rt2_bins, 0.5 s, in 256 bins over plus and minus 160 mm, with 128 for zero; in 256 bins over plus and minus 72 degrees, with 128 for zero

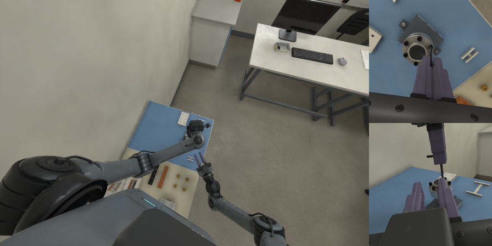R 309 -20 181, 61 79 0, 79 -61 0, 24. L 406 63 187, 0 0 -100, -77 -64 0, 4. Base. Camera 207 25 1012, 29 16 -94, 47 -88 0

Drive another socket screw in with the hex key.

0 128 128 128 128 128 128 191 128 128 125 128 128 119 255 128 128 128
